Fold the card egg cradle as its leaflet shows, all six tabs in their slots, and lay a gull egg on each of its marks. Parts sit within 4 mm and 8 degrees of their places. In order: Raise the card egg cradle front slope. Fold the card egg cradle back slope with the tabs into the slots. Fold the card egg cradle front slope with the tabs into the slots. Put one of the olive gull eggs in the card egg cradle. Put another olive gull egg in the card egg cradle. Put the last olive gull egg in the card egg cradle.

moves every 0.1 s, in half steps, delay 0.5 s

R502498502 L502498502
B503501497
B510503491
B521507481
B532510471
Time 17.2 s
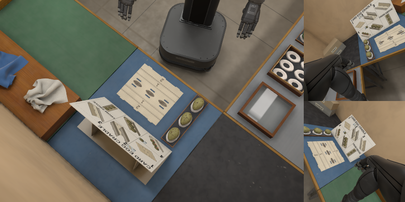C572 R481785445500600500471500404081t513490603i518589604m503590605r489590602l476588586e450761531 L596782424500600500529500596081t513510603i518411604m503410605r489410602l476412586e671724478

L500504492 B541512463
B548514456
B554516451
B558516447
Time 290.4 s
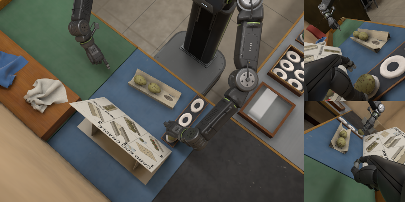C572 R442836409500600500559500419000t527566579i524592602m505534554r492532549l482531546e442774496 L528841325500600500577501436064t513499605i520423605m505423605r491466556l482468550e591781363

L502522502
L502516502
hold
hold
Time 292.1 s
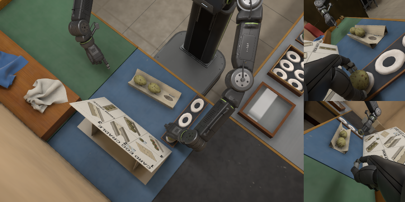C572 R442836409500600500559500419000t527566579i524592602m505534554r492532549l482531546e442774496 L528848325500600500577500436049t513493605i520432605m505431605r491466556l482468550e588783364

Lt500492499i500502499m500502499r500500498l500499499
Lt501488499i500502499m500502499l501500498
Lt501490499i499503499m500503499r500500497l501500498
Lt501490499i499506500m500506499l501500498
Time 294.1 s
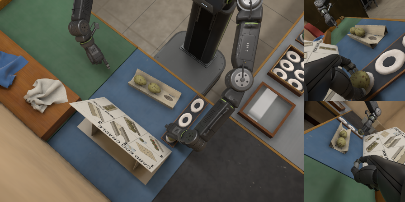C572 R442836409500600500559500419000t527566579i524592602m505534554r492532549l482531546e442774496 L528848325500600500577500436039t513489605i520437606m506437605r492466549l482466544e588783364

hold
hold
hold
hold
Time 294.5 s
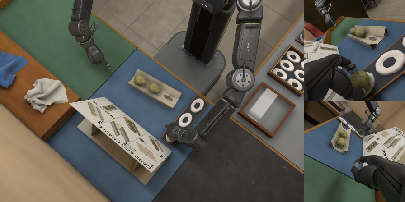C572 R442836409500600500559500419000t527566579i524592602m505534554r492532549l482531546e442774496 L528846325500600500577500436039t513489605i520437606m506437605r492465548l482465543e589783364

R502500502 L502494502
Re502496494 L502488502e492488500
Re504490492 L502478502e492478502
Re505484488 L502468502e492468502
Re507480486 L502460502e492462502
Re509478486 L502454504e492456502
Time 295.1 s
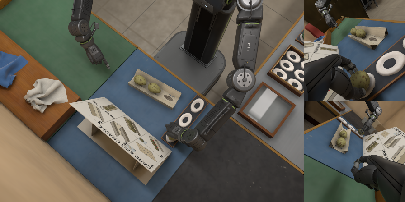C572 R442836409500600500559500419000t527566579i524592602m505534554r492532549l482531546e442774496 L528846325500600500577500436039t513489605i520437606m506437605r492464547l482465543e590783364

Re509476484 L502448504e492450502
Re511474482 L502444504e492444502
Re513472483 L502442502e492442502
Re513472481 L502442502e492442502
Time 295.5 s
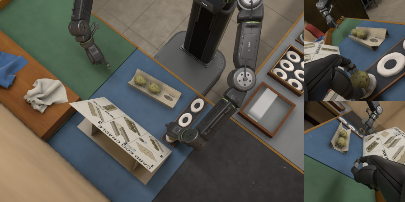C572 R442836409500600500559500420000t527566579i524592602m505534554r492532549l482531546e443772496 L528843325500600500577501436039t513489605i520437606m506437605r492464547l482465543e590779364

Re513474481 L502442502e492446502
Re513476483 L502446504e492450502
Re513480483 L502452504e492454502
Re511482484 L502460504e492462502
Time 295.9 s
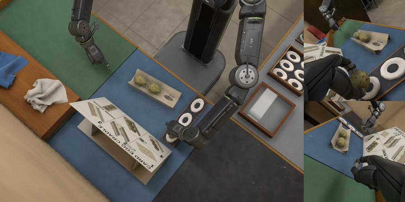C572 R442837409500600501559500419000t527566579i524592602m505534554r492532549l482531546e444769494 L528836325500600500577501436039t513489605i520437606m506437605r492464547l482465543e590773364

R502498502 L502468502e492470502
L502478502e492480502
hold
hold
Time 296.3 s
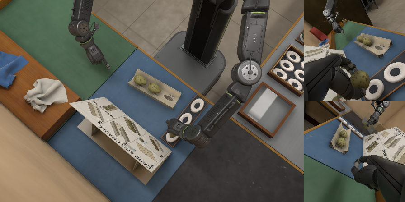C572 R442837409500600501559500420000t527566579i524592602m505534554r492532549l482531546e445765492 L528828325499600500577501436039t513489605i520437606m506437605r492464547l482465543e590764364

hold
hold
L502498506500498500500
L502498508500496500500
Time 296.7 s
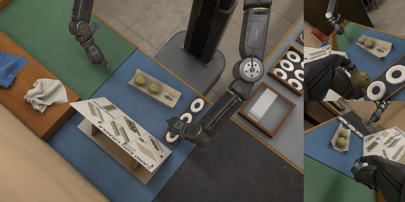C572 R442837409500600500559500419000t527566579i524592602m505534554r492532549l482531546e447762491 L529823325500600500577500436039t513489605i520437606m506437605r492464547l482465543e590759364

L499500512500492500500
L499502514500488500500
L499504518500482500500
L499504520500478500500
L499506526500474500500
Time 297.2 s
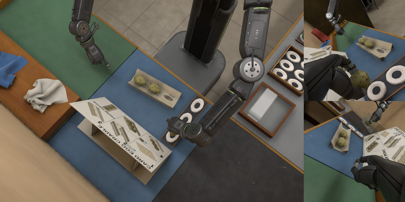C572 R442837409500600500559500419000t527566579i524592602m505534554r492532549l482531546e447762491 L529822325500600500577500436039t513489605i520437606m506437605r492464547l482465543e590759363

L499508532500470500500
L496510536500466500500
L496510540500462500500
L496510542500458502500
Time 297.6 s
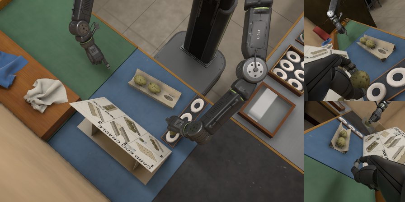C572 R442837409500600500559500419000t527566579i524592602m505534554r492532549l482531546e447762491 L528823327500600500581500442039t513489605i520437606m506437605r492464547l482465543e595759363

L494510544500456502500
L494510546500454502500
L494512548500452502500
L494516550500450502500
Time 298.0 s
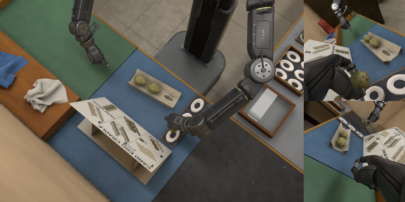C572 R442837409500600500559500419000t527566579i524592602m505534554r492532549l482531546e447762491 L528824331500600500588500453039t513489605i520437606m506437605r492464547l482465543e601760364

L494518550502448502500
L494518552502446502500
L494516552502446502500
L491514554502446502500
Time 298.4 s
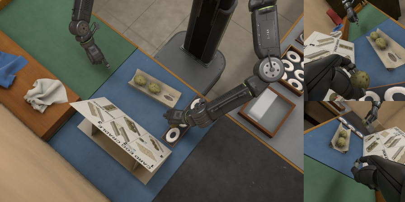C572 R442837409500600500559500419000t527566579i524592602m505534554r492532549l482531546e447762491 L527826337501600499597499477039t513489605i520437606m506437605r492464547l482465543e611759365

L491512556500446502500
L491514556500446502500e501530512
L491514554500446502500t501490499i499505499
L492516550500446502500
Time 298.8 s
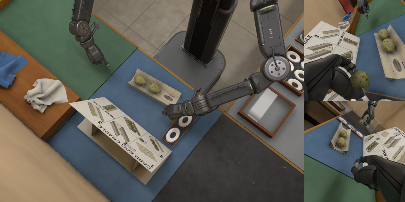C572 R442837409500600500559500419000t527566579i524592602m505534554r492532549l482531546e447762491 L526829343501600500600499501039t513489605i520437606m506437605r492464547l482465543e615759365

L492516546500448502500
L494516544500450502500
L496516542498452502500
L496516540498454500500
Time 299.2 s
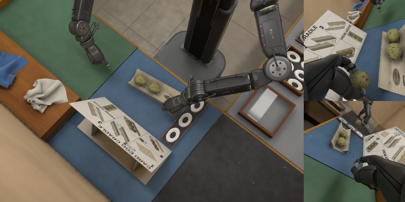C572 R442837409500600500559500419000t527566579i524592602m505534554r492532549l482531546e447762491 L524832352501600500595499532039t513489605i520437606m506437605r492464547l482465543e617763367

L496516540498456500500
L494516538500460500500
L496516538500464500500
L496516534500468500500
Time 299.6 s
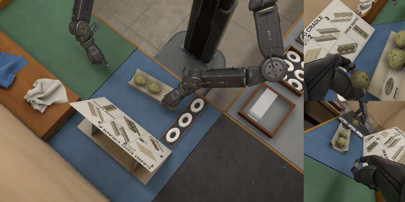C572 R442837409500600500559500419000t527566579i524592602m505534554r492532549l482531546e447762491 L523835359500600501583500556039t513489605i520437605m506437605r492464547l482465543e615770370

L497514530500472500500
L499512524500476500500
L499512520500480500500
L499512516500486500500
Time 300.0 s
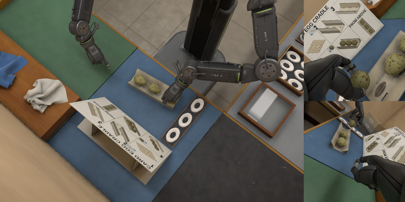C572 R442837409500600500559500419000t527566579i524592602m505534554r492532549l482531546e447762491 L522837364500600500570500572039t513489605i520437605m506437605r492464547l482465543e613775373

L501510512
L502510506498494500500
L502510504
L502510502
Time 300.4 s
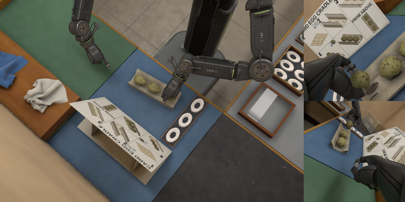C572 R442837409500600500559500419000t527566579i524592602m505534554r492532549l482531546e447762491 L522839369500600500557500582039t513489605i520437605m506437605r492464547l482465543e609780376

L502510502500500500500
L502510500
L500512500e494498498
L500514500
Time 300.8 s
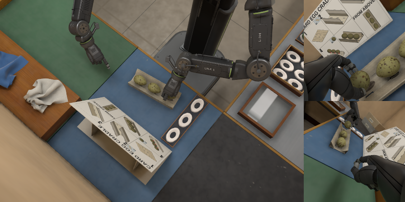C572 R442837409500600500559500419000t527566579i524592602m505534554r492532549l482531546e447762491 L522841371500600500552500585039t513489605i520437605m506437605r492464547l482465543e608783377

L500514500
L502514502
L502514502
L502514502
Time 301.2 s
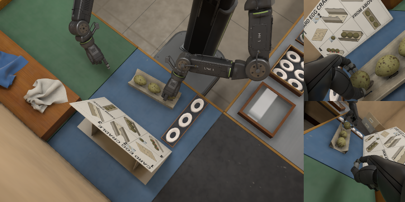C572 R442837409500600500559500419000t527566579i524592602m505534554r492532549l482531546e447762491 L522843371500600500552500586039t513489605i520437605m506437605r492464547l482465543e608783378

L502514500
L502510500
hold
hold
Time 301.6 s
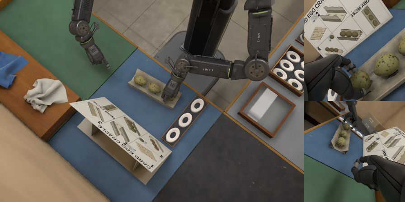C572 R442837409500600500559500419000t527566579i524592602m505534554r492532549l482531546e447762490 L521846371500600500552500586039t513489605i520437605m506437605r492464547l482465543e607783378

Lt499490499
hold
hold
hold
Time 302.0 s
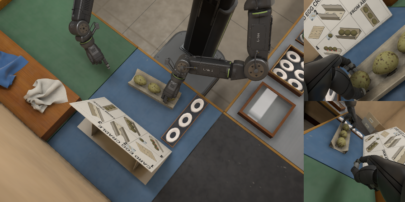C572 R442837409500600500559500419000t527566579i524592602m505534554r492532549l482531546e447762491 L521848371500600500552500586039t513489605i520437605m506437605r492464547l482465543e607784378

hold
L500500498
hold
hold
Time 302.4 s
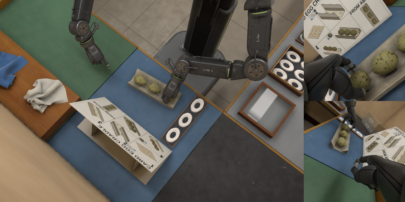C572 R442837409500600500559500419000t527566579i524592602m505534554r492532549l482531546e447762490 L521848371500600500552500586039t513489605i520437605m506437605r492464547l482465543e607784378

hold
hold
L502500502
hold
L500502502
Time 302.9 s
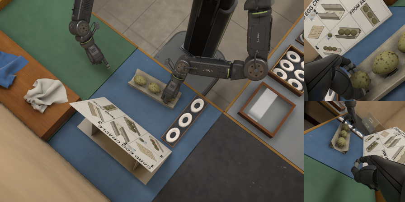C572 R442837409500600500559500419000t527566579i524592602m505534554r492532549l482531546e447762490 L521848371500600500552500586039t512489605i520437605m506437605r492464547l482465543e607784379

L500504502t501490499
hold
L500504504
hold
L500502504
L500502502
hold
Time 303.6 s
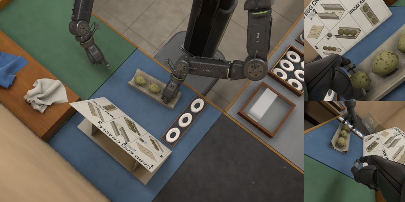C572 R442837409500600500559500419000t527566579i524592602m505534554r492532549l482531546e447762491 L521849371500600500552500586039t513489605i520437605m506437605r492464547l482465543e606784379

L502502500
L504502500
L504502500
hold
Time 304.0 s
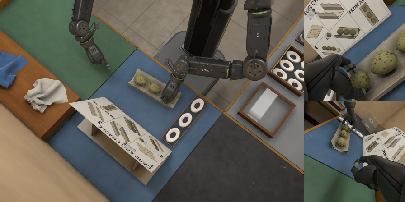C572 R442837409500600500559500419000t527566579i524592602m505534554r492532549l482531546e447762491 L521849371500600500552500586039t513489605i520437605m506437605r492464547l482465543e606785379

hold
L502500502
hold
hold
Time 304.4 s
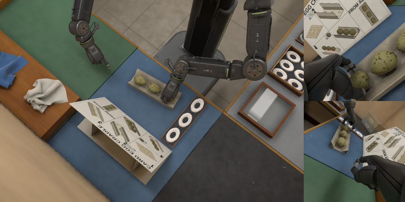C572 R442837409500600500559500419000t527566579i524592602m505534554r492532549l482531546e447762490 L521850371500600500552500586039t513489605i520437605m506437605r492464547l482465543e606785379

hold
L502500500
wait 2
Lt501493500i500503500m500504499
Lt500498500i500501500m500501500
Lt500501500i500499500m500499500
Li500499500m500498500
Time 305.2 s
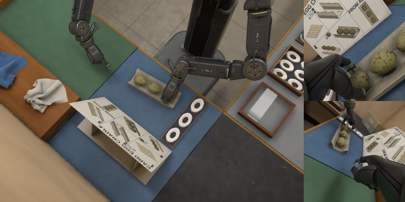C572 R442837409500600500559500419000t527566579i524592602m505534554r492532549l482531546e447762490 L521850371500600500552500586039t513489605i520437605m506437605r492464547l482465543e606785379

Lt500501500i500498500m500498500
Lt500502500i500497500m500497500
Lt500504500i500496500m500497500
Lt500503500i500496500m500496500r500500501l500500501
Lt500499500i500497500r500501504l500500502
Lr500501503l500501503
Lr500502505l501502505
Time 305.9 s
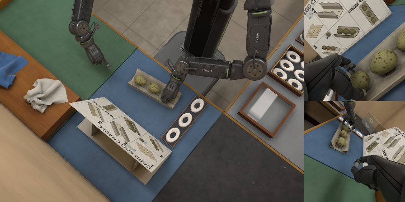C572 R442837409500600500559500419000t527566579i524592602m505534554r492532549l482531546e447762490 L521850371500600500552500586044t513491605i520435606m506434605r492464547l482465543e606785379

L502498502r500501504l500501503
Lr500501504l500500502
L502496502l500500501
Lr500500502l501501502
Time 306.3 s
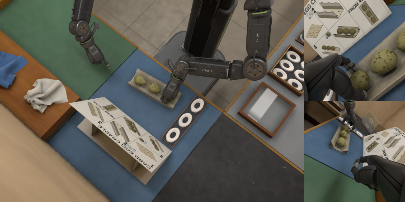C572 R442837409500600500559500419000t527566579i524592602m505534554r492532549l482531546e447762490 L521850371500600500552500586049t513493605i520431606m506431605r492465549l482465544e606785379

hold
Ll500500501
hold
hold
L500498502
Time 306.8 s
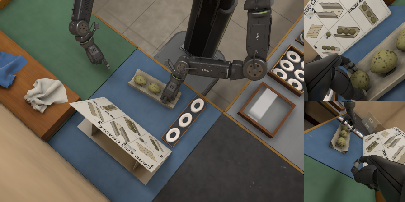C572 R442837409500600500559500419000t527566579i524592602m505534554r492532549l482531546e447762491 L521850371500600500552500586048t513492605i520431606m506430605r492466555l482467548e606785379

L500496502
L500494502
L502492500
L502490500
L502488500
L504482502
L504474502
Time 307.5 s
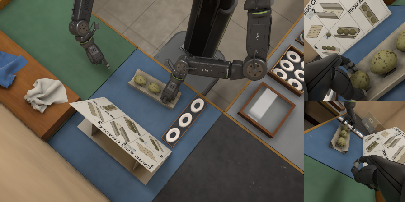C572 R442837409500600500559500419000t527566579i524592602m505534554r492532549l482531546e447762490 L521849371500600500552500586048t513492605i520431606m506430605r492466556l482467550e606785379

L504468502
L502466500
L500464500
L500464500
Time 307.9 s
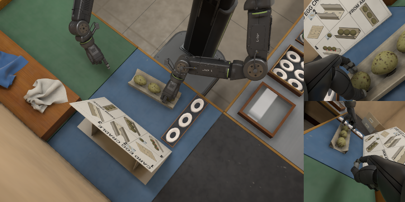C572 R442837409500600500559500419000t527566579i524592602m505534554r492532549l482531546e447762490 L521848371500600500552500586048t513492605i520431606m506430605r492466556l482467550e606784379

L500472500
hold
hold
hold
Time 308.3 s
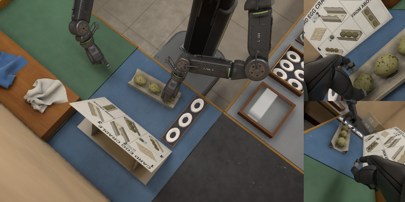C572 R442837409500600500559500419000t527566579i524592602m505534554r492532549l482531546e447762490 L521843371500600500552500586048t513492605i520431606m506430605r492466556l482467550e607783378

hold
L516484499494502504500t499503500i500497500m500497500
L530470497488504507500t499508500i500491500m500491500e534480492
L544458496484504509500t500513500i500486500m500486500
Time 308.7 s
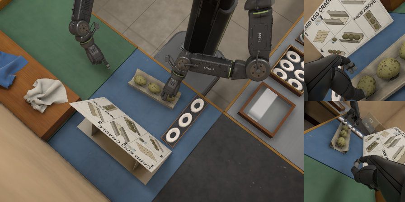C572 R442837409500600500559500419000t527566579i524592602m505534554r492532549l482531546e447762490 L521840371500600500552500586048t513492605i520431606m506430605r492466556l482467550e607782377

L552456496481506511500t500512500m500487500
L564462495486504509500t500508499i500493499
L576470492488506509500
L585478488
L589482486492504506500i500499500
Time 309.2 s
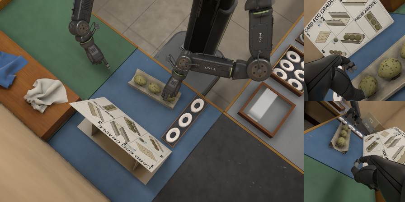C572 R441837409500600500559500419000t527566579i524592602m505534554r492532549l482531546e447762490 L522838371498600498552503585055t513494605i520427606m506427606r492466556l482467550e609781377

L589482484494504506500
L591482484494504506500
L589480484494506504500
L589480486494506504500
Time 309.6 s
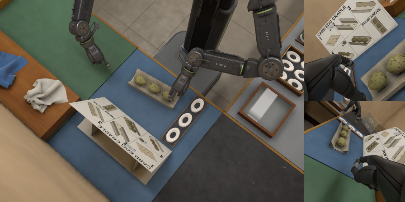C572 R442837409500600500559500419000t527566579i524592602m505534554r492532549l482531546e447762490 L531832369493599489554513583079t512506604i520415605m506414606r492466556l482467550e620776376

L589482488494504504500
L591484488492504506500
L593484490492504506500
L592484492494506506500
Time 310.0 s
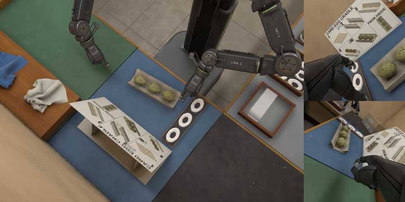C572 R442836409500600500559500419000t527566579i524592602m505534554r492532549l482531546e447762490 L546829366489598485556518581080t512507604i520414605m506414606r492466556l482467550e637765377

L588486492494506504500
L587488490494504504500
L587488488494504504500
L589486484494504504500
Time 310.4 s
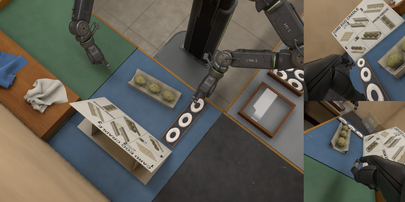C572 R442836409500600500559500419000t527566579i524592602m505534554r492532549l482531546e447762490 L559826364486597482557523579080t512507604i520414605m506414606r492466556l482467550e647753380

L591486486494504504500
L593486488494504506500
L591482490494504506500
L587478490494506506500e515438527
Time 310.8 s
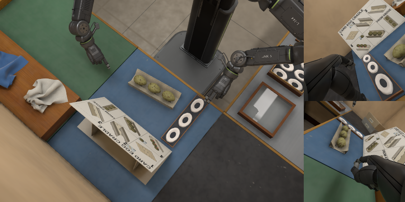C572 R442836409500600500559500419000t527566579i524592602m505534554r492532549l482531546e447762490 L571825363483596479558526577080t512507604i520414605m506414606r492466556l482467550e652743383

R500498502 L564482493
hold
hold
hold
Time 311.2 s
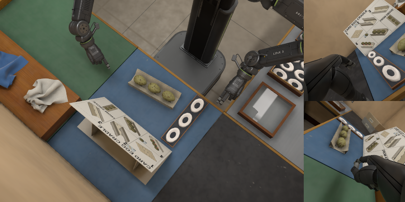C572 R442836409500600500559500419000t527566579i524592602m505534554r492532549l482531546e447762490 L584822360481595476559531575080t512507604i520414605m506414606r492466556l482467550e656731386

hold
hold
hold
Rt500495507m500499504r500499501
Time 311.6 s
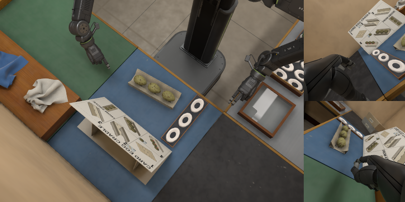C572 R442836409500600500559500419000t527566579i524592602m505534554r492532549l482531546e447762490 L595820359478594474560534572080t512507604i520414605m506414606r492466556l482467550e658723389

Rt497476520i497499501m500500519r500496509l500498503
Rt492451526i495498502m499522544r499508539l501498523
Rt489437518i495497502m499550546r498534551l498518542
Rt488447505m499549529r498556540l493550538
Rt492467497i498498501m500532508r499547516l494556517
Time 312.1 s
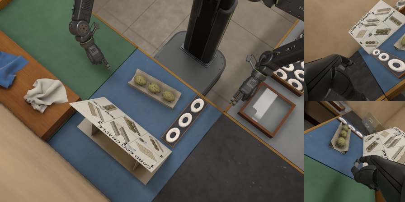C572 R442836409500600500559500419000t528565581i524592602m505533555r492532549l482531546e447762490 L596820359478594474560534572080t512507604i520414605m506414606r492466556l482467550e658723389

Rm500517499l498538498
Rr500513498
Rl500505497
Rm500502500
